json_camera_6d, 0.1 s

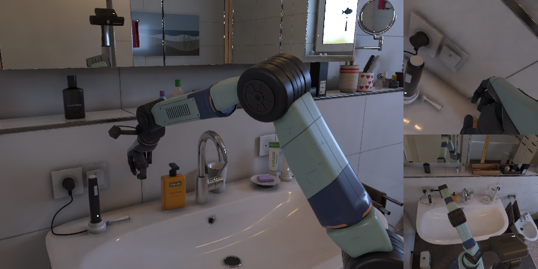R -192 131 1019, 1 97 23, -52 -19 83, 13, tips 17 28 106, 17 67 108, 6 43 74, -10 40 66, -21 39 59. Camera 501, 0 -97 -23
{"arm": {"position": [-0.192, 0.131, 1.019], "rotation": [-0.856, 0.126, -0.502, -0.517, -0.192, 0.834], "gripper": 0.013, "thumb": [0.017, 0.028, 0.106], "index": [0.017, 0.067, 0.108], "middle": [0.006, 0.043, 0.074], "ring": [-0.010, 0.040, 0.066], "little": [-0.021, 0.039, 0.059]}}

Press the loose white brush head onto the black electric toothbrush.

{"arm": {"position": [-0.220, 0.187, 1.035], "rotation": [-0.856, 0.123, -0.502, -0.517, -0.198, 0.833], "gripper": 0.013, "thumb": [0.017, 0.027, 0.107], "index": [0.017, 0.067, 0.108], "middle": [0.006, 0.043, 0.075], "ring": [-0.010, 0.040, 0.066], "little": [-0.021, 0.039, 0.059]}}
